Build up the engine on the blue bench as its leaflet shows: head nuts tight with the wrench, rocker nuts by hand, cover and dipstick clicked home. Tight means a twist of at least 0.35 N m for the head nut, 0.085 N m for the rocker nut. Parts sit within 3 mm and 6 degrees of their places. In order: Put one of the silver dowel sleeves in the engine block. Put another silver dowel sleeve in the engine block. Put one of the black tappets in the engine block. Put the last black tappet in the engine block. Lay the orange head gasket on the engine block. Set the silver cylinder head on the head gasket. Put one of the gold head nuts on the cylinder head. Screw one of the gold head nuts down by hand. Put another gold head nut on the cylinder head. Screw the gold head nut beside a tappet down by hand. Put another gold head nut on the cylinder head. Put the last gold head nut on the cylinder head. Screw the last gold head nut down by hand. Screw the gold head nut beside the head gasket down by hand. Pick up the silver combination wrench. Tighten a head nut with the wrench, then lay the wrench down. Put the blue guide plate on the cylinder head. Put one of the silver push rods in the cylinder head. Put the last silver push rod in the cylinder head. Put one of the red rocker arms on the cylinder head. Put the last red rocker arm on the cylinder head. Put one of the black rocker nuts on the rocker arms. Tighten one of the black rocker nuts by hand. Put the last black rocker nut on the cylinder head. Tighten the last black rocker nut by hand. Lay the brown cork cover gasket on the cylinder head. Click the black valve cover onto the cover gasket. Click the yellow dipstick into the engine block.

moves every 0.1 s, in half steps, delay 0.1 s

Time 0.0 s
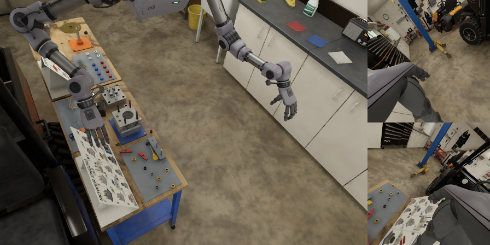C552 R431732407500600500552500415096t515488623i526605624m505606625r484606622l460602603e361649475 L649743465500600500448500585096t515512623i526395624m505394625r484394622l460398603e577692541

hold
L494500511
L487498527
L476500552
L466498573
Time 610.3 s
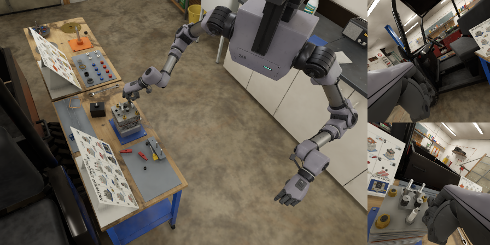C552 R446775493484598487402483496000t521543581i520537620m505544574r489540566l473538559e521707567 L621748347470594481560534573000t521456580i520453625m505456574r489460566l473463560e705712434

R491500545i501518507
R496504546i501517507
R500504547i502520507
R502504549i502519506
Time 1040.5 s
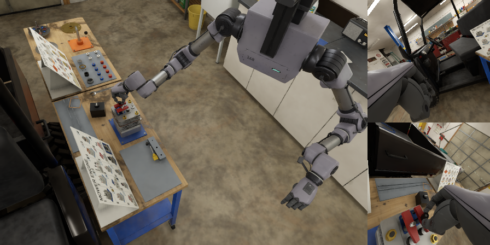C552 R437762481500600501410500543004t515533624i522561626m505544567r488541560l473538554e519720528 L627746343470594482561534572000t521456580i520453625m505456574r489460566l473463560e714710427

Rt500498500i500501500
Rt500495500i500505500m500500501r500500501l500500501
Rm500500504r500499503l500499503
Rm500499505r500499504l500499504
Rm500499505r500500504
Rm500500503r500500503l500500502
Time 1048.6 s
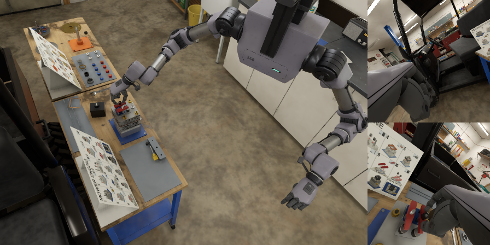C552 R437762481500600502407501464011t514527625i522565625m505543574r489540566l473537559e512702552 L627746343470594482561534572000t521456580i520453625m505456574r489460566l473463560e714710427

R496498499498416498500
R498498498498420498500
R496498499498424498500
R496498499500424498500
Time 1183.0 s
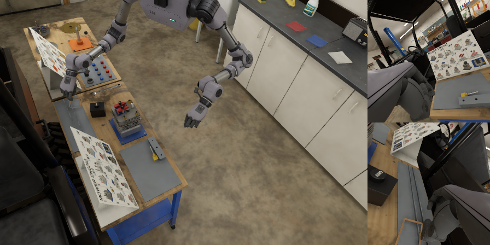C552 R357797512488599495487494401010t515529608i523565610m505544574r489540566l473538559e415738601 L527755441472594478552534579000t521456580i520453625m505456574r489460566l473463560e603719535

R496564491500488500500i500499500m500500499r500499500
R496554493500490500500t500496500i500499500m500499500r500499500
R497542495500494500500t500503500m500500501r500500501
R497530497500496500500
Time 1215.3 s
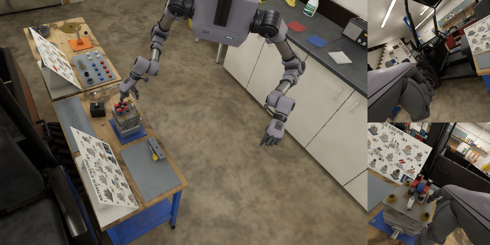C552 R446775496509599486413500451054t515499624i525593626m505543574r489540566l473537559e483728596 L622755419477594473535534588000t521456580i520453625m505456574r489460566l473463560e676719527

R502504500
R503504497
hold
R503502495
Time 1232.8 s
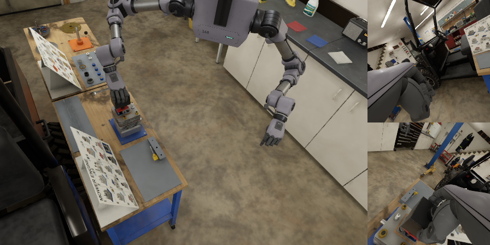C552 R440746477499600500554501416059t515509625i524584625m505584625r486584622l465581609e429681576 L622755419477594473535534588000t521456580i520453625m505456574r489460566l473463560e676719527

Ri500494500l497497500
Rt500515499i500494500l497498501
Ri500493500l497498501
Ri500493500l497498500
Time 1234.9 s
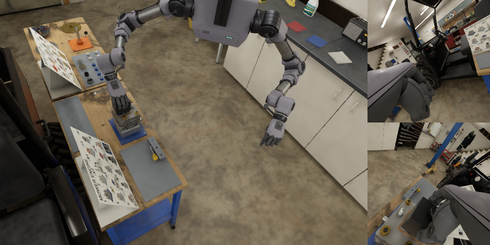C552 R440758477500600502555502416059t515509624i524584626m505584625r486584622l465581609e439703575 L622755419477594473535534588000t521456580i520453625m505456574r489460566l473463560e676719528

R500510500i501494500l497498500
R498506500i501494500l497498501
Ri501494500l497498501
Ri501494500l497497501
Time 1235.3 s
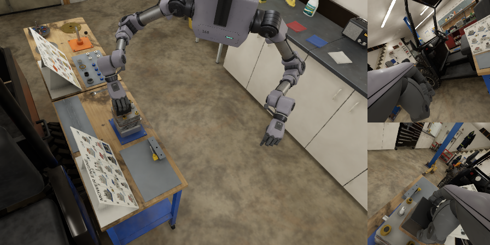C552 R441760477500600502555502416059t515509624i524584626m505584625r486584622l465581609e440706574 L622755419477594473535534588000t521456580i520453625m505456574r489460566l473463560e676719527

Ri501494500l497499500
Ri501494500l497499500
Ri501494500l496499500
Rt500514499i501494500l497499500
Ri501494500l497499500
Ri501494500l497498500
Ri501494500l497498500
Ri501494500l497498500
Ri501494499l497498500
R498502498500500498500i501494499l497498500
R498504498i501494500l497498500
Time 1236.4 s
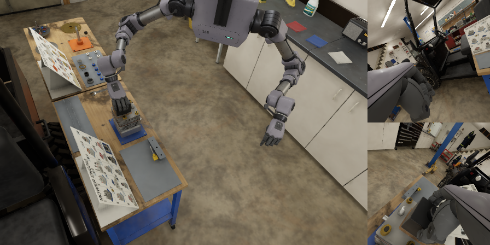C552 R441761477500600502555502416059t515510624i524584626m505584625r486584622l465581609e440706574 L622755419477594473535534588000t521456580i520453625m505456574r489460566l473463560e676719527

R496506501502500498500i501494500l497497500
Rt499513499i501494500l497497500
R498502500500500498500i501494500l497498501
R498502500i501495500l497498501
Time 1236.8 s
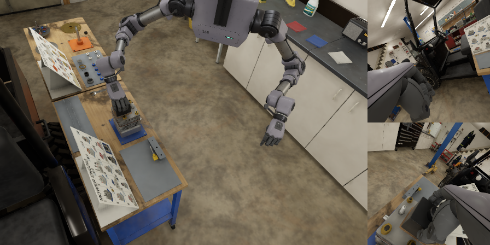C552 R440762477502600502555501416059t515509624i524584625m505584625r486584622l465580609e441707574 L622755419477594473535534588000t521456580i520453625m505456574r489460566l473463560e676719527

Ri501495500l497497500
Ri501495500l497499500
Ri501495500l497499500
Rt500513499i501494500l497498500
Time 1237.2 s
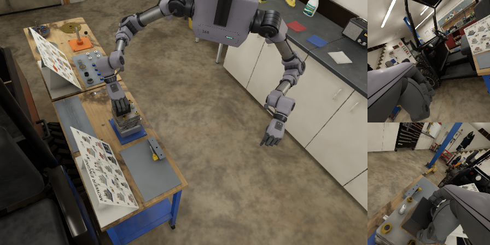C552 R440762477502600502555500416059t515510624i524584625m505584625r486584622l465581609e441706574 L622755419477594473535534588000t521456580i520453625m505456574r489460566l473463560e676719527

Ri501494500l497497500
Ri501495500l497497500
Ri501495500l497497500
Ri501495500l497497501
Ri501494500l497498501
Rt501513499i501494500l497497500
R502500498i501494500l497499500
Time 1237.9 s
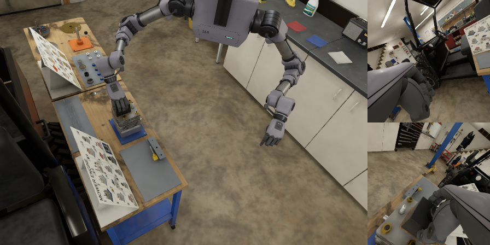C552 R440762477502600502555501416059t515509624i524584626m505584626r486584622l465581609e441706574 L622755419477594473535534588000t521456580i520453625m505456574r489460566l473463560e676719527

R502502498i501494500l497499500
R502504500i501494500l497498500
R500504500t500514499i501494500l497498500
R500504500i501494500l497498500
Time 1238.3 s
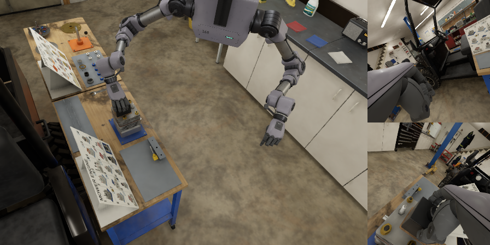C552 R440763477502600502555501416059t515509624i524584626m505584626r486584622l465581609e441707574 L622755419477594473535534588000t521456580i520453625m505456574r489460566l473463560e676719527

R500506500i501494500l497497500
R500506500i501494500m501495499l497497500
R500506500i501494500l497498500
Ri501494500l497498501
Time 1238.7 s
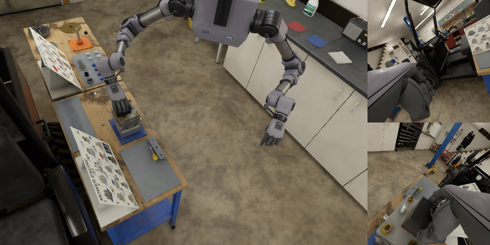C552 R440764477502600502555500416059t515509624i524584626m505584625r486583622l465580609e442708573 L622755419477594473535534588000t521456580i520453625m505456574r489460566l473463560e676719527

R500504500i501494500l497498501
Ri501494500l497497500
Ri501494500l497499500
Ri501494500l496499500
Ri501494500l497498500
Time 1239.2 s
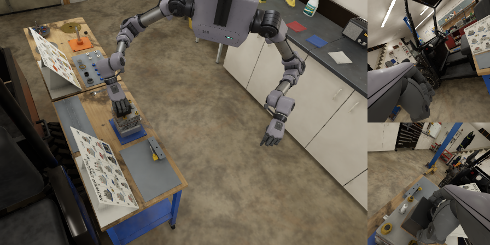C552 R440764477502600502555500416059t516509624i524584626m505583625r486583622l465580609e442709573 L622755419477594473535534588000t521456580i520453625m505456574r489460566l473463560e676719528

Ri501494500l497498500
Ri501494500l497498500
Ri501494500l497498500
Rt499514499i501494500l497498500
Ri501494500m501496500l497498500
Ri501494500m501496500l497498500
R500504500t499515499i501494500l497498500
R500506500i501494500l497498501
R500508500i501494500l497498501
R500510500i501494500l497498500
R500512500i501494500l497499500
R500514500i501494499m501496499l497499500
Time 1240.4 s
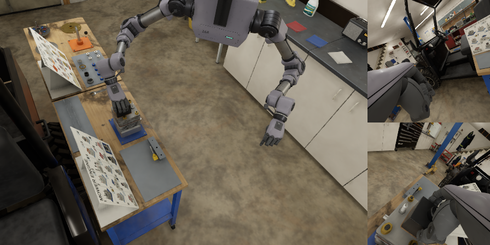C552 R440765477502600502555500416059t515509624i524584626m505583625r486583622l465580609e443709573 L622755419477594473535534588000t521456580i520453625m505456574r489460566l473463560e676719528

Ri501494499m501496499l497498500
R500510500t499514499i501495500l497498500
R500510500i501495500m501496500l497498500
Rt499513499i501495500m501496500l497499500
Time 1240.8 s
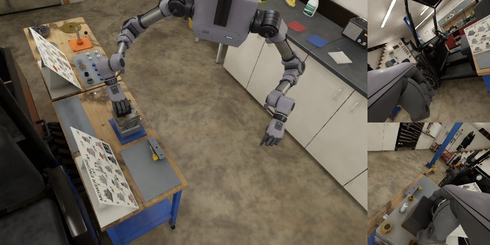C552 R440765477502600502555501416059t515509624i524584625m505583625r486583622l465580609e443710573 L622755419477594473535534588000t521456580i520453625m505456574r489460566l473463560e676719528

Ri501495500m501496500l497499500
Ri501495500m501496500l497499500
Ri501495500m501497500l497499500
Rt500513499i501495500m501497500l497499500
Ri501495500l497499500
Ri501495500l497499500
Ri501495500l497499501
Ri501495500l497499501
Ri501496500l497498500
Rt499512500i501496500l499499500
R500504502i501496500l499499500
R500502502i501496500l499498500
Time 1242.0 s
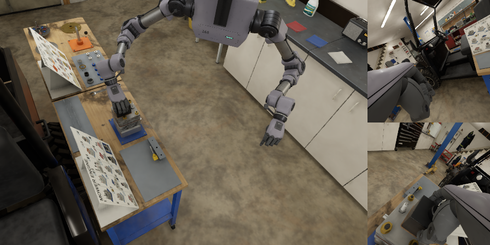C552 R440766477502600502555500416060t515509624i524584625m505583625r486583622l465580609e444710573 L622755419477594473535534588000t521456580i520453625m505456574r489460566l473463560e676719527

R500500502t500513499i501495500l499498500
Rt500514499i501494500l499498500
R502498500t500515499i501494500m501496499l499498500
R502496500i501494500l499498500
Rt500514499i501494500l499498500
Ri501494500l499498500
Ri501494500l499498500
Rt501514499i501494500l499498500
Ri501494500l499498501
Ri501494500l499498501
Ri501494500l499498500
Ri501494500l498499500
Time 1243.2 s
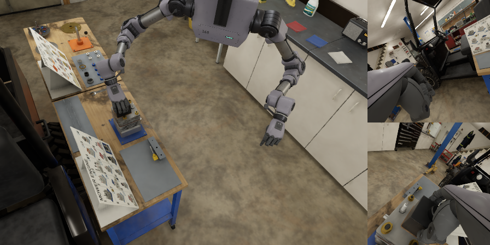C552 R440765477502600502555501416059t515509624i524584626m505584625r486583622l465580609e443710573 L622755419477594473535534588000t521456580i520453625m505456574r489460566l473463560e676719527

Ri501494500l498499500
Ri501494500l499498500
Rt501515499i501494500l499498500
Ri501494500l499498500
R500496500i501494500l499498500
R500494500i501494500l499498500
Rt502516499i501493500l499498500
R500492500i501493500l499498500
Ri501493500l499498500
Ri501493499l499498500
Rt502516498i501492499m501495499l499498501
Ri501492499l499498501
Ri501493500l499497500
Rt502515499i501493500r499498499l498499500
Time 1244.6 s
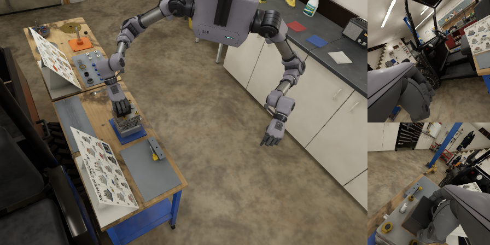C552 R440765477502600502555501416059t515510624i524584626m505584625r486584621l465580609e443709573 L622755419477594473535534588000t521456580i520453625m505456574r489460566l473463560e676719527

Rt502514499i501494500r499499499l498499500
Rt501513499i501494500m500496500r499499500l498498500
Ri501494500r499499500l498498500
Ri501494500r499498500l498498500
Rt502514499i501493500r499498500l498498500
Ri501493500m500495499r499498500l498498500
Rt501508500i500496500m500497500r500499500l499499500
Rt500501500i500499500m500499500r500500499
Rt500499500i500501500m500501500r500501500l500501500
hold
R500498500t500499500i500502500m500502500r500502500l500502500
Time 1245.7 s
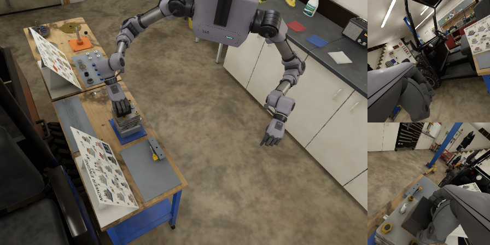C552 R440764477502600502555500416062t515508624i524585626m505585626r486585621l465581609e443709573 L622755419477594473535534588000t521456580i520453625m505456574r489460566l473463560e676719527

Rm500502500r500502500
Rt500496500i500505500m500505500r500505500l499505500
Rt500492500i501508500m500507500r499507500l498509499
Rt500492500i501509500m500508500r499508500l498511498
Ri500505500
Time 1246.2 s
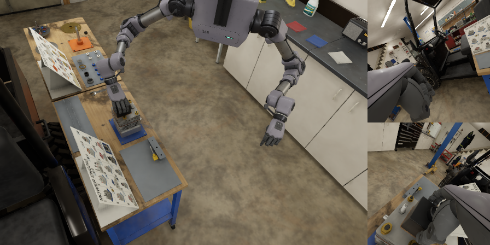C552 R440764477502600502555500416071t515504625i524591626m505590626r485590621l464587609e443709573 L622755419477594473535534588000t521456580i520453625m505456574r489460566l473463560e676719528

Ri500501500
hold
R500496500
R500488500
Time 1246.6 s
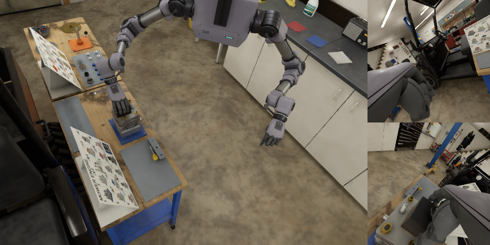C552 R440764477502600502555501416082t515498624i525595626m505595626r485595621l462594607e443709573 L622755419477594473535534588000t521456580i520453625m505456574r489460566l473463560e676719527

R500476500
R500466500
R500458500
R500456500
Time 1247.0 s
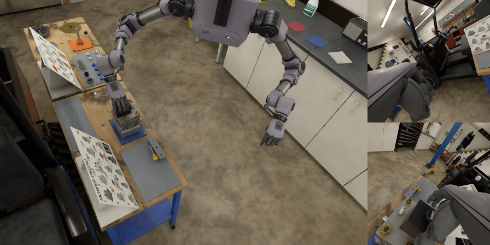C552 R440759477502600502555501416082t515498624i525595626m505595626r485595621l462594607e440705574 L622755419477594473535534588000t521456580i520453625m505456574r489460566l473463560e676719527

R500456500
R500458500
R500462498
R500470498
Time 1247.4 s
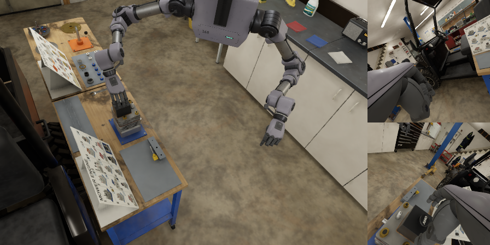C552 R440750477502600502555501416082t515498624i525595626m505595626r485595621l462594607e433694575 L622755419477594473535534588000t521456580i520453625m505456574r489460566l473463560e676719527

R500484500
hold
R500498500
hold
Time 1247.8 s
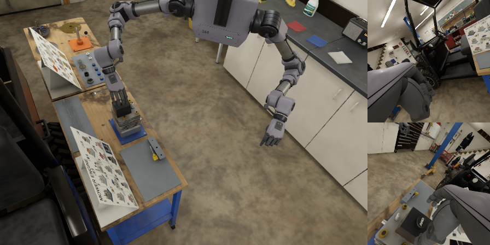C552 R440747477502600502555501416082t515498624i525595626m505595626r485595621l462594607e431687575 L622755419477594473535534588000t521456580i520453625m505456574r489460566l473463560e676719527

hold
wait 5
B501501501
B505506503
B512514508
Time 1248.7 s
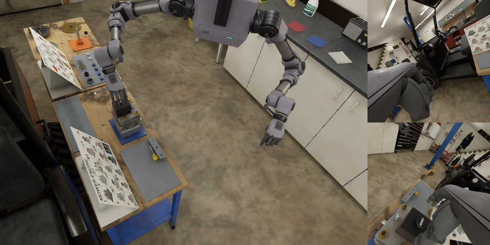C552 R440747476502600502555501416082t515498624i525595626m505595626r485595621l462594607e431687575 L622755419477594473534534588000t521456580i520453625m505456574r489460566l473463560e676719527

B520524513
B527533518
B532541522
B536547525
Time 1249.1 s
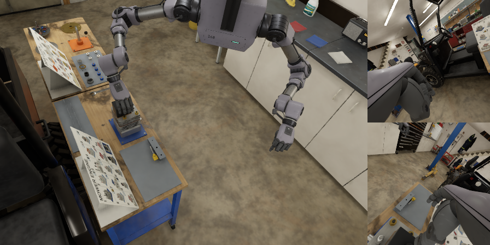C552 R451747460502600502558500419082t515498624i525595626m505595626r485595621l462594607e436687561 L635755410479594472531534589000t521456580i520453625m505456574r489460566l473463560e683719522

B540552528
B543555530
B543555530
B543555530
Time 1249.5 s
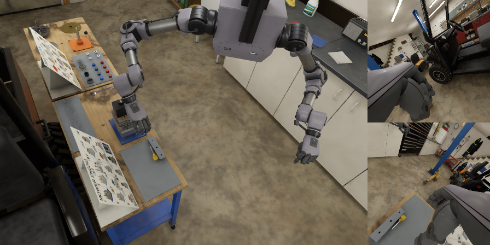C552 R475747430502600502564501424082t515498624i525595626m505595626r485595621l462594607e451687531 L662755395481594470524534591000t521456580i520453625m505456574r489460566l473463560e701719511

B541552528
B538548526
B535544524
B529537520
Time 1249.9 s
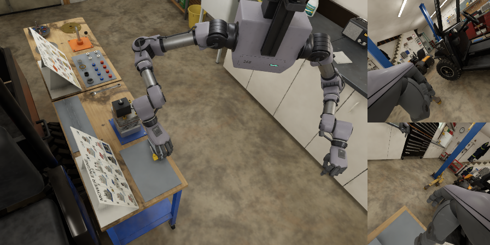C552 R501747401502600502570501429082t515498625i525595626m505595626r485595621l462594607e470687499 L691755381483594469516534593000t521456580i520453625m505456574r489460566l473463560e720719499

B524530516
B517521512
B510511507
hold
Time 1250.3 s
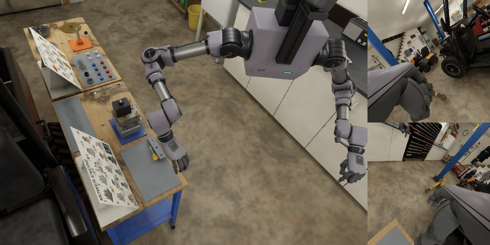C552 R517747386502600502573501432082t515498625i525595626m505595626r485595621l462594607e483687481 L707755375485594468512534593000t521456580i520453625m505456574r489460566l473463560e732719494

hold
hold
hold
hold
